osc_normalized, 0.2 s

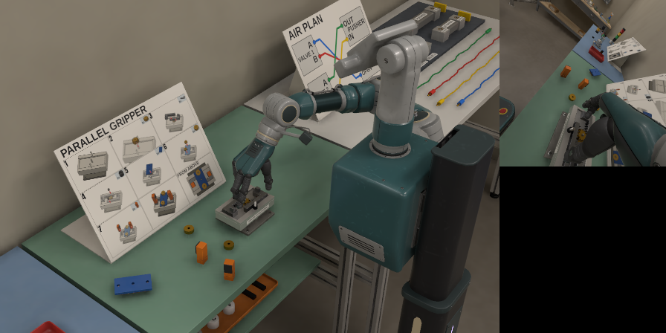R 410 -20 93, 1 1 -100, 12 99 1, 78, tips 17 -3 125, 20 101 126, 5 79 124, -10 41 66, -21 39 60. Base. Camera -443 1046 1162, 51 -63 -59, -78 -63 0

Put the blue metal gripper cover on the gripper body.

[0.000, 0.000, 0.000, 0.000, 0.000, 0.000, -1.00, -0.016, -0.001, -0.004, 0.019, 0.015, 0.000, 0.001, 0.019, -0.005, 0.000, 0.000, 0.000, 0.000, 0.000, 0.000, 0.000, 0.000, 0.000]
